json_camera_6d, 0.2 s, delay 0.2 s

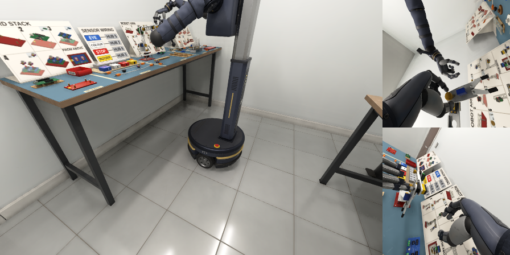R -288 -933 1432, -24 86 44, -86 1 -51, 34, tips 15 23 124, 23 71 125, 6 71 125, -10 40 66, -21 39 60. L -276 -826 1311, -88 -26 39, -41 84 -35, 14, tips 16 -26 124, 16 -67 126, 7 -43 68, -10 -41 62, -21 -40 55. Base. Camera 1127, 2 -83 -55
{"right": {"position": [-0.288, -0.933, 1.432], "rotation": [0.443, 0.503, -0.742, -0.863, 0.014, -0.505], "gripper": 0.034, "thumb": [0.015, 0.023, 0.124], "index": [0.023, 0.071, 0.125], "middle": [0.006, 0.071, 0.125], "ring": [-0.010, 0.040, 0.066], "little": [-0.021, 0.039, 0.060]}, "left": {"position": [-0.276, -0.826, 1.311], "rotation": [0.241, 0.468, 0.850, -0.405, 0.845, -0.350], "gripper": 0.014, "thumb": [0.016, -0.026, 0.124], "index": [0.016, -0.067, 0.126], "middle": [0.007, -0.043, 0.068], "ring": [-0.010, -0.041, 0.062], "little": [-0.021, -0.040, 0.055]}, "base": [0.000, 0.000, 0.000]}

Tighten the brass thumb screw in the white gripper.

{"right": {"position": [-0.289, -0.933, 1.432], "rotation": [0.443, 0.503, -0.742, -0.863, 0.014, -0.505], "gripper": 0.034, "thumb": [0.015, 0.023, 0.124], "index": [0.023, 0.070, 0.125], "middle": [0.006, 0.071, 0.125], "ring": [-0.010, 0.040, 0.066], "little": [-0.021, 0.039, 0.060]}, "left": {"position": [-0.275, -0.823, 1.310], "rotation": [0.442, -0.143, 0.886, -0.184, 0.952, 0.246], "gripper": 0.005, "thumb": [0.015, -0.033, 0.123], "index": [0.016, -0.060, 0.125], "middle": [0.006, -0.044, 0.075], "ring": [-0.010, -0.040, 0.066], "little": [-0.021, -0.039, 0.060]}, "base": [0.000, 0.000, 0.000]}
